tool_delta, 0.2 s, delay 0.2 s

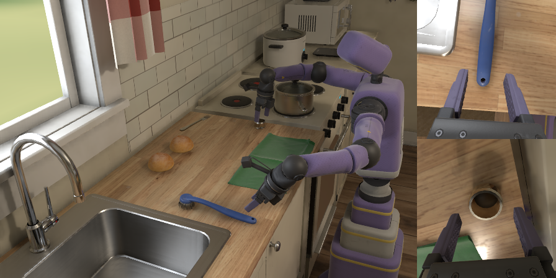R 189 707 1623, -11 99 9, 62 0 78, 65. L 92 689 984, -57 77 29, 44 -1 90, 44. Camera 759, -2 44 90, 100 5 0

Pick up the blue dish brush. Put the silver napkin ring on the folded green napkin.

R498499529500500500500 L474498538500500500497
